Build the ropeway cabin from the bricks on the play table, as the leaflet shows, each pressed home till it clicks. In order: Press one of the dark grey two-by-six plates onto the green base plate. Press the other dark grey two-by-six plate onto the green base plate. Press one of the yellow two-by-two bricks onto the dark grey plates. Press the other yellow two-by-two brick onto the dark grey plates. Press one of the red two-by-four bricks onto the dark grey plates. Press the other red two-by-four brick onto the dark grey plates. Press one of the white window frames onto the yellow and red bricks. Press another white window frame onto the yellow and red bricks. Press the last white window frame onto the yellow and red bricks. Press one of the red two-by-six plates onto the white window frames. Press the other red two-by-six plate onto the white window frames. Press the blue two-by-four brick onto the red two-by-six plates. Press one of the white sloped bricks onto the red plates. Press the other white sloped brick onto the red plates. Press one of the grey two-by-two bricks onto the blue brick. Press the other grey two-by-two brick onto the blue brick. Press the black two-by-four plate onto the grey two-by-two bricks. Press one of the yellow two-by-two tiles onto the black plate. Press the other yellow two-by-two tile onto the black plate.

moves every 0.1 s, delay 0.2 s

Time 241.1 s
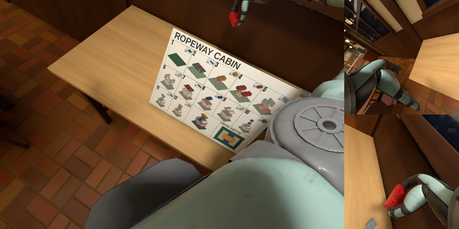C565 R574586397500600501490499600059t512503605i517574605m503575605e606528308 L453526312500600500550500413081t513510603i518411604m503410605e414484235 E470555

R503461488
R503467491
R502476494
R502485496
R501492497
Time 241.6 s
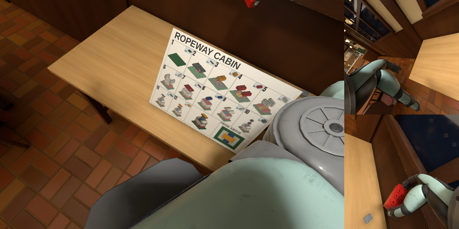C565 R576566392500600501490500600059t512503605i517574605m503575605e610523301 L453526312500600500550500413081t513510603i518411604m503410605e414484235 E470555

hold
hold
R499498499
B496500494
B489500483
B482499472
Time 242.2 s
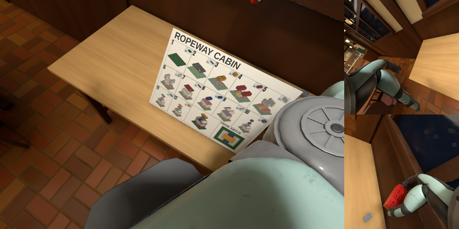C565 R576564391500600500490500600059t512503605i517574605m503575605e610522301 L453526312500600500550500413081t513510603i518411604m503410605e414484235 E470555

B475499461
B468500450
B462500441
B457500435
B454500429
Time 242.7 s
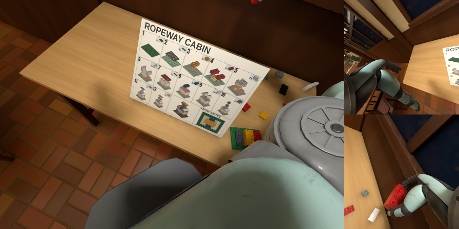C565 R577564391500600500490500600059t512503605i517574605m503575605e607522303 L454526311500600500550500413081t513510603i518411604m503410605e413483233 E470555

B452500426
B451501424
B451501424
B452500427
B455500432
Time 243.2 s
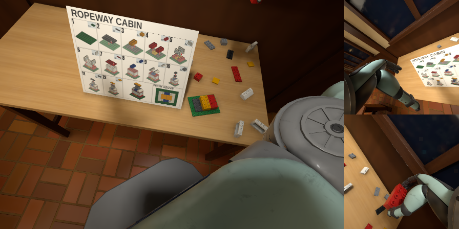C565 R576564391500600500490500600058t512504605i517574605m503575605e605522305 L453526312500600500550500413081t513510603i518411604m503410605e411483234 E470555

B459500437
R498498499 B464500444
B470500454
B477500465
B485499476
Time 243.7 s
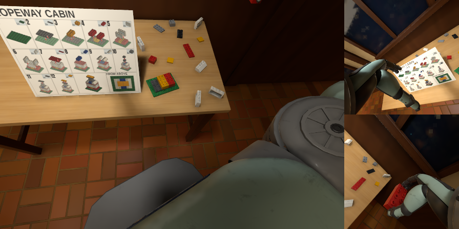C565 R576564392500600500490500600058t512504605i517574605m503575605e607522305 L453526312500600500550500413081t513510603i518411604m503410605e412484235 E470555

B492499488
hold
hold
hold
hold
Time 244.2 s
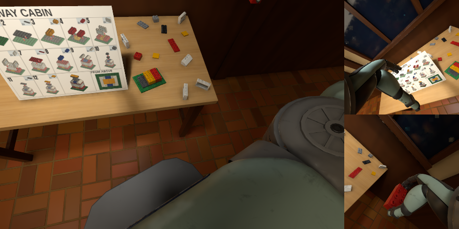C565 R576564392500600500490500600058t512504605i517574605m503575605e610522301 L453526312500600500550500413081t513510603i518411604m503410605e414484236 E470555

hold
hold
hold
hold
hold
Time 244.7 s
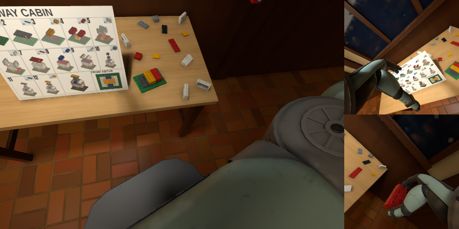C565 R576563391500600500490500600058t512504605i517574605m503575605e610522301 L453526312500600500550500413081t513510603i518411604m503410605e414484235 E470555

hold
R497500498
R485508500500497500500
R466521502500493500500
R448535501500490500500
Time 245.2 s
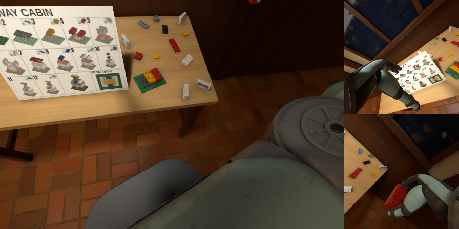C565 R575564391500600500490500599058t512504605i517574605m503575605e610522301 L453526312500600500550500413081t513510603i518411604m503410605e414484235 E470555

R432549497500486500500e482524530
R419559489500484500500e478539535
R413565478500484500500e474552535
R414562468501485501500e470561530 Le500500502
R418556462501487501500e467568522
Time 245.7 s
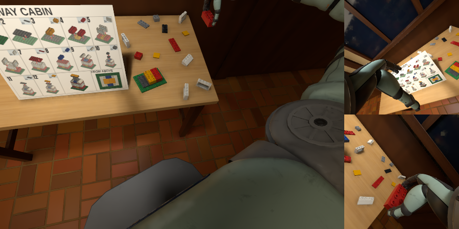C565 R540590389501600499466501594058t512504605i517574605m503575605e602532314 L453525311500600500550500413081t513510603i518411604m503410605e414483235 E470555

R427545457501490501500e463566513
R435541454500493500500t500517499e461567507
R442530457e461559501
R452521462e463549496
R463513469501501501500e469538493
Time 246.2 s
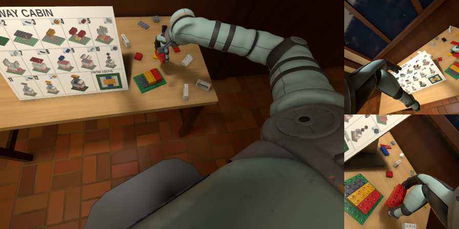C565 R499618368501600500449501586058t512504605i517574605m503575605e583567325 L453526312500600500550500413081t513510603i518411604m503410605e414483235 E470555

R474507476e476528493
R485502483500501500500
R494500492
R498499498
hold
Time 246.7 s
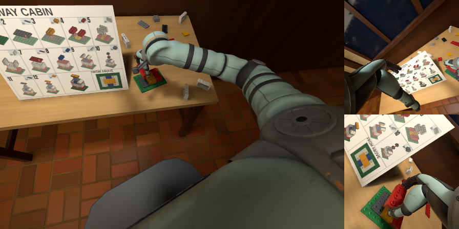C565 R484624355500600500450500587058t512504605i517574605m503575605e569586322 L454526312500600500550500413081t513510603i518411604m503410605e415483235 E470555

R500498499
hold
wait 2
R501499499
hold
hold
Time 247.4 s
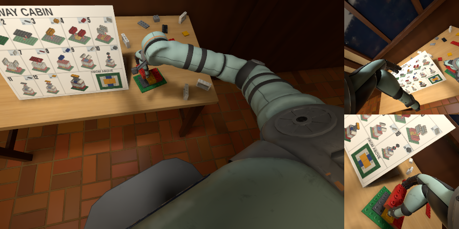C565 R484624355500600500450500587058t512504605i517574605m503575605e569586322 L454526312500600500550500413081t513510603i518411604m503410605e415483235 E470555

R500499499
R499504498500500501500
R497510497500501502500
R496513496499501502500
R496515496499501502500
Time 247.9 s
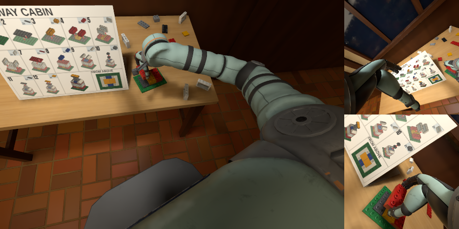C565 R484626355499600500450500587058t512504605i517574605m503575605e569586322 L454526312500600500550500413081t513510603i518411604m503410605e415483235 E470555

R498516497
R500514499
R500510499
R500506499
R500502499
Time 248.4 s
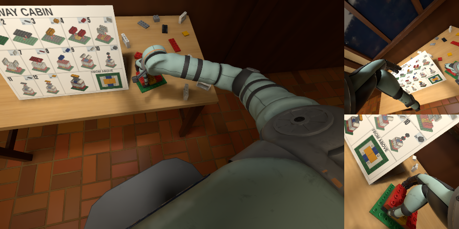C565 R482635354497600498451500587058t512504605i517574605m503575605e568591319 L454526312500600500550500413081t513510603i518411604m503410605e415483235 E470555

hold
hold
R501499499
R502500500
R502500500
R502500500
